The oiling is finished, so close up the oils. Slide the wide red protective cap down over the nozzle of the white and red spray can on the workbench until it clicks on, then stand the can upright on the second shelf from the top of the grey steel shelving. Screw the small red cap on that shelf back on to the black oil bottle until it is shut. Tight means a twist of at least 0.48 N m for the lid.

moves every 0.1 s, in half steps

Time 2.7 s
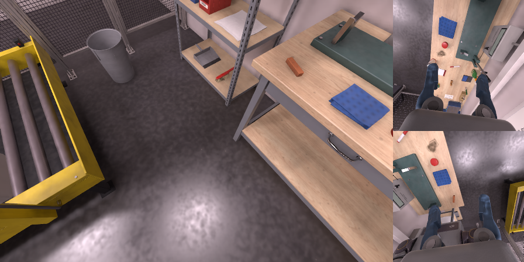C564 R626482299500600500418500443072e593444352 L689474348500600500582500557072e663446403

hold
B500499503
B500497510
B501493520
B501489530
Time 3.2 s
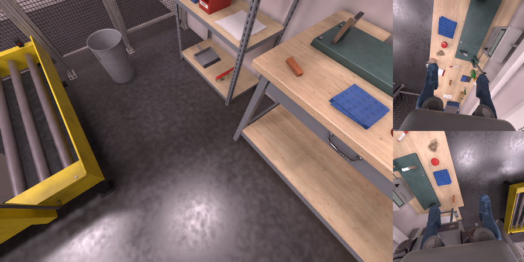C564 R628482299500600500420500441072e593444351 L690474350500600500580500559072e662446404

B501486539
B502483548
B502480556
B503478563
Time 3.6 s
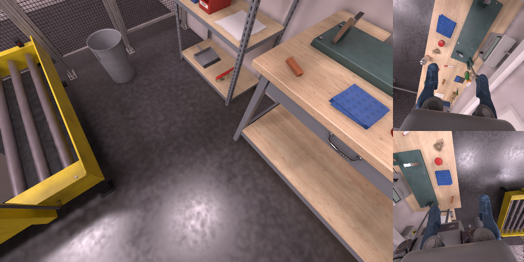C564 R637482296500600500429500430072e596444343 L691474355500600500571500570072e656446405

B503476569
B503475573
B503473577
B504472580
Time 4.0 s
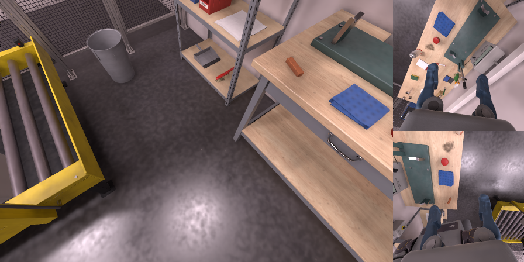C564 R652482296500600500445500416072e602444333 L692474365500600500555500584072e648446406

B504472581
B504472580
B504473579
B504474576
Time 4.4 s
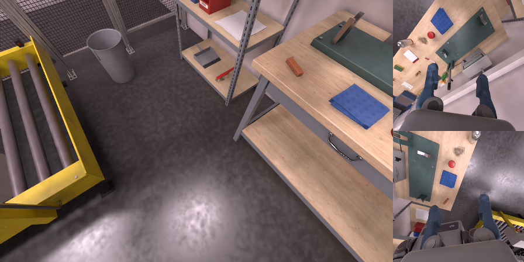C564 R669482299500600500467500406072e611444323 L691474376500600500533500595072e638446405

B503475572
B503476567
B502479561
B502482554
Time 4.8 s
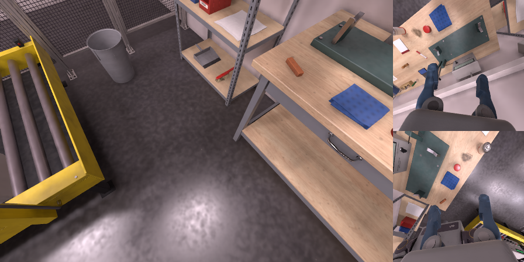C564 R682482305500600500487500401072e621444316 L688474384500600500513500599072e630446402

B502484545
B501487536
B501491527
B500494518
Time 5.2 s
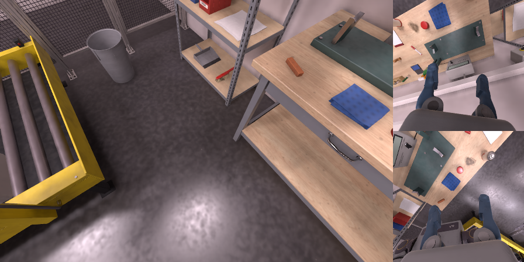C564 R689482309500600500499500400072e627444313 L686474389500600500501500600072e626446400

hold
hold
hold
hold
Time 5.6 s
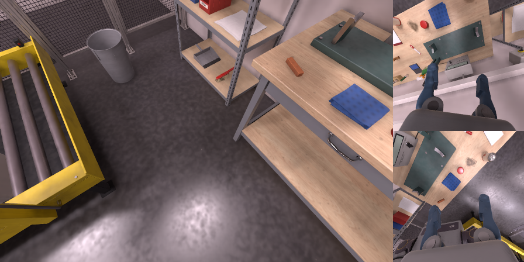C564 R690482310500600500500500400072e627444313 L685474390500600500500500600072e625446399

R500516500
R500536500500502500500
R498564499
R497582498500504500500
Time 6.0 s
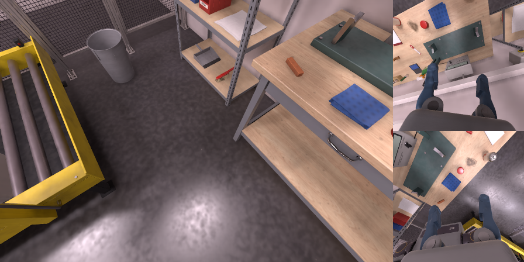C564 R690487310500600500499500400072e627443309 L685474389500600500500500600072e625446399

R495594497500504500500
R495598497500504500500
R495598497
R495598497501504498500
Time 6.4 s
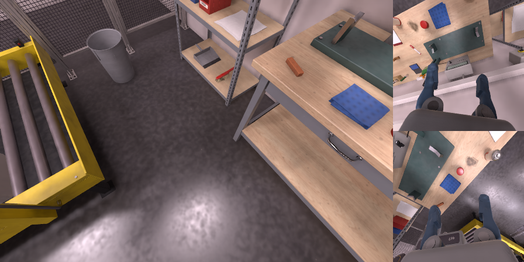C564 R689503309499600500497500400072e630446294 L685474389500600500500500600072e625446399

R495600497501504498500
R497600498501504498500
R497600498500504500500
R497598498500504500500
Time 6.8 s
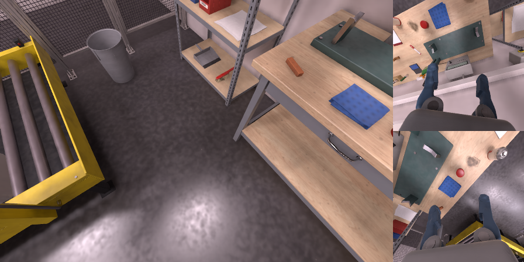C564 R688520309500600500495500400072e635451285 L685474389500600500500500600072e625446399

R495598497500504500500
R495598497501504498500
R495598497501504498500
R497600498501504498500
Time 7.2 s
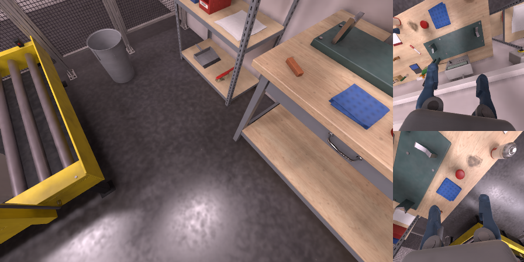C564 R688537308500600500492500400072e641456280 L685474389500600500500500600072e625446399

R496602499500504500500e546546484
R496602499500504500500
R494600498500504500500
R493598495501504498500
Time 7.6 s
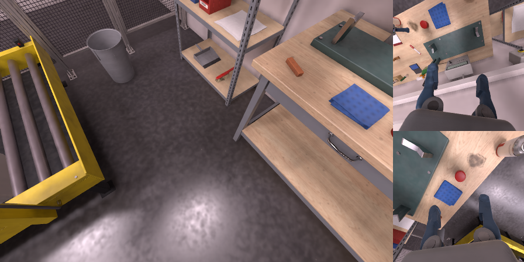C564 R687554308500600500490500401072e649464279 L685474389500600500500500600072e625446399

R496598495501504498500
R498602496500504500500
R498602496500504500500
R498602496500504500500
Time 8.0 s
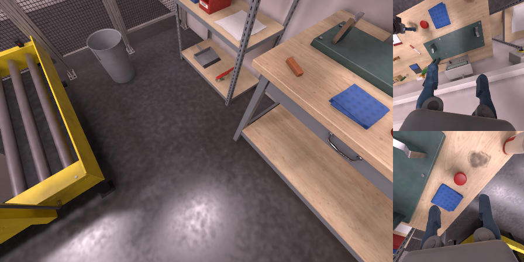C564 R687571307499600500487500401072e657473279 L685474389500600500500500600072e625446399

R496602495501504498500
R496602495500504497500
R496602495498504499500
R496600495500504500500
